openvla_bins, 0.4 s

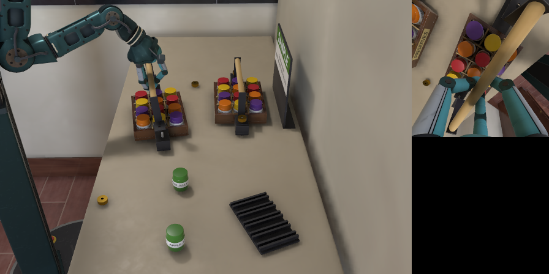R -167 -155 1349, 11 80 59, -98 18 -7, 0, tips 0 -6 145, 5 3 151, -5 3 151. Base. Camera 1632, -1 -81 -59

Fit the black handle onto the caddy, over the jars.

127 131 130 128 128 128 59 128 128 128 128 128 128 128 128 128 128 128 128
